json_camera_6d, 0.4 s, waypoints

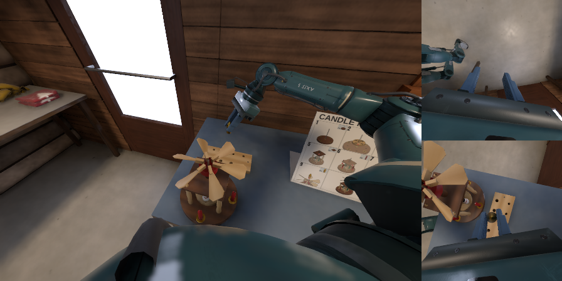R 71 -54 537, -49 69 53, -18 -68 71, 21. L -543 167 208, 1 73 69, -73 -47 50, 51. Base. Head -20 43. Camera 549, 0 -73 -69
{"right": {"position": [0.071, -0.054, 0.537], "rotation": [-0.853, -0.253, -0.456, -0.179, -0.679, 0.712], "gripper": 0.021}, "left": {"position": [-0.543, 0.167, 0.208], "rotation": [-0.683, 0.505, -0.528, -0.731, -0.466, 0.499], "gripper": 0.051}, "base": [0.000, 0.000, 0.000], "head": [-0.350, 0.758]}

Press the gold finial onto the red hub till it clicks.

{"right": {"position": [0.043, -0.046, 0.462], "rotation": [-0.693, -0.001, -0.721, -0.602, -0.550, 0.579], "gripper": 0.011}, "left": {"position": [-0.543, 0.168, 0.208], "rotation": [-0.692, 0.500, -0.522, -0.722, -0.472, 0.506], "gripper": 0.051}, "base": [0.000, 0.000, 0.000], "head": [-0.353, 0.758]}
